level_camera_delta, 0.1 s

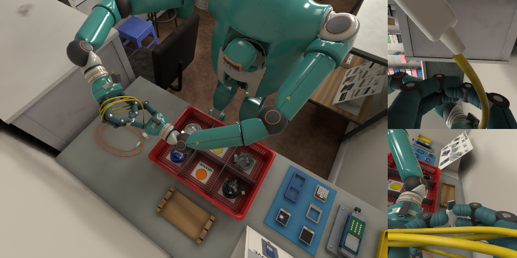R -198 520 283, 53 51 -68, -48 -47 -74, 7, tips 0 -14 128, 12 8 129, -12 12 131. L -235 611 396, -82 -14 55, -55 0 -83, 0, tips 0 -1 125, 12 4 128, -12 4 128. Base. Camera 1620, -1 89 45, 100 1 0

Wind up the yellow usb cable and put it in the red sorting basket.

R531489539512487480493t500503499i500500500m500496498 L500500500500500500501t500488490i500511492m500511492 B500500500
